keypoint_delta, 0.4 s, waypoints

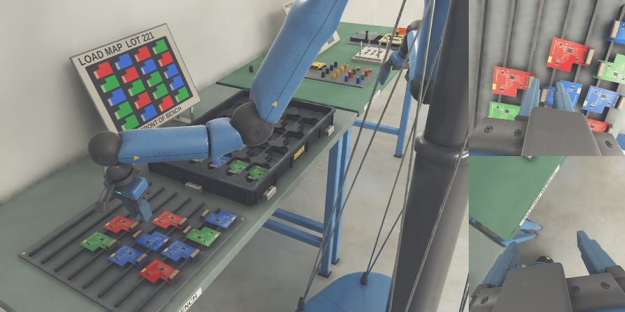R 572 614 1548, -9 90 43, 98 0 20, 94. L -260 663 854, 14 96 23, 86 0 -51, 25. Base. Camera 729, -2 51 86, 100 4 0

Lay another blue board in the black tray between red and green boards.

R500500500 L488519482501501495504501499 B500500500
